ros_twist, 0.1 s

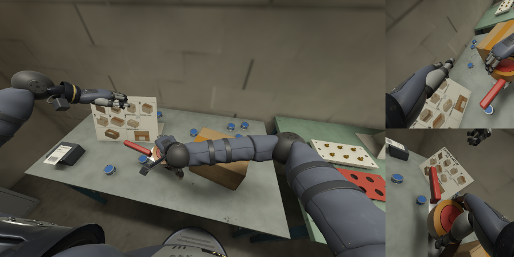R 423 191 990, 16 14 -98, 73 64 22, 96, tips 17 -15 122, 22 106 124, 5 103 126, -12 100 122, -28 100 105. L 480 381 1146, 14 -10 -98, -81 56 -18, 0, tips 65 -96 79, 23 -81 105, 5 -84 111, -13 -78 106, -32 -69 91. Base. Head 9 47. Camera 129 13 1494, 67 11 -73, 16 -99 0

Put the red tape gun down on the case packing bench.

right_twist: {linear: {x: -0.078, y: 0.067, z: -0.195}, angular: {x: -0.34, y: 0.31, z: 0.31}}
right_gripper: {position: 0.090}
right_thumb: {thumb_x: 0.000, thumb_y: 0.000, thumb_z: 0.000}
right_index: {index_x: 0.000, index_y: 0.000, index_z: 0.000}
right_middle: {middle_x: 0.000, middle_y: 0.000, middle_z: 0.000}
right_ring: {ring_x: 0.000, ring_y: 0.000, ring_z: 0.000}
right_little: {little_x: 0.000, little_y: 0.000, little_z: 0.000}
left_twist: {linear: {x: 0.000, y: 0.000, z: 0.000}, angular: {x: 0.00, y: 0.00, z: 0.00}}
left_gripper: {position: 0.000}
left_thumb: {thumb_x: 0.000, thumb_y: 0.000, thumb_z: 0.000}
left_index: {index_x: 0.000, index_y: 0.000, index_z: 0.000}
left_middle: {middle_x: 0.000, middle_y: 0.000, middle_z: 0.000}
left_ring: {ring_x: 0.000, ring_y: 0.000, ring_z: 0.000}
left_little: {little_x: 0.000, little_y: 0.000, little_z: 0.000}
cmd_vel: {linear: {x: 0.000, y: 0.000}, angular: {z: 0.00}}
head: {pan: 0.00, tilt: 0.00}
